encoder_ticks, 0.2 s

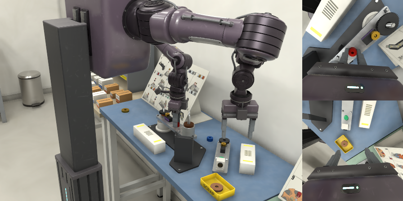R joints 100 79 -125 123 -67 -12 -101, 336 -333 207, 0 0 -100, 79 -62 0, 77. L joints 71 16 -112 91 -63 -19 108, 373 33 86, 0 1 -100, 83 55 0, 25. Torso joints 921. Base. Camera -475 -977 772, 53 75 -40, 82 -58 -1
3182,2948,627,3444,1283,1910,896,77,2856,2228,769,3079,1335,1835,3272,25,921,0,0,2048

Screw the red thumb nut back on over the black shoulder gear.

3182,2948,627,3445,1283,1910,896,77,2868,2235,780,3100,1315,1839,3286,0,921,0,0,2048
